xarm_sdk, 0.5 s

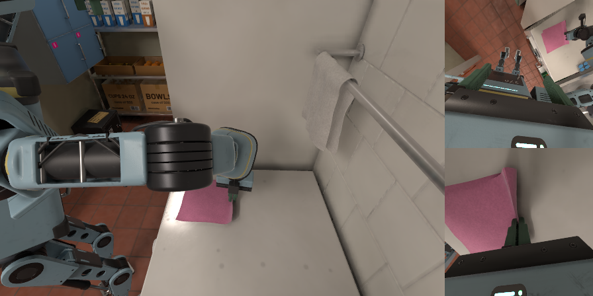R 476 -395 23, -4 5 -100, 63 -78 -6, 2. L 322 -46 561, 0 -1 -100, 1 -100 1, 110. Camera 141 -718 633, 51 57 -64, 74 -68 -1
right.set_servo_cartesian([476.2, -395.3, 23.0, -176.6, -0.1, 38.9])
right.set_gripper_position(17)
left.set_servo_cartesian([321.8, -45.6, 561.3, 179.5, 0.0, 0.4])
left.set_gripper_position(850)

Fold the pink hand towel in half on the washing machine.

right.set_servo_cartesian([478.2, -397.8, 29.4, -176.8, -0.1, 38.9])
right.set_gripper_position(0)
left.set_servo_cartesian([321.9, -45.8, 561.2, 179.5, 0.0, 0.4])
